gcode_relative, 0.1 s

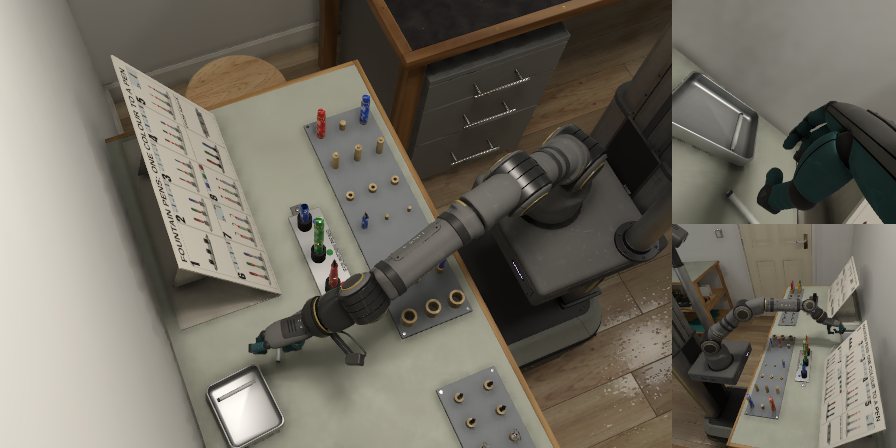R 706 135 929, 23 -5 -97, 95 -21 23, 14, tips 14 21 91, 14 58 92, 6 37 62. Base. Camera 776 476 2148, -19 -39 -90, -92 38 3

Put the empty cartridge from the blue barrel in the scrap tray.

G91 G1 X-3.3 Y-5.7 Z-7.9 A0.5 B2.6 C-1.9 S17.2
M100 (thumb) 0.3 2.3 0.0
M100 (middle) -1.0 0.0 -0.1
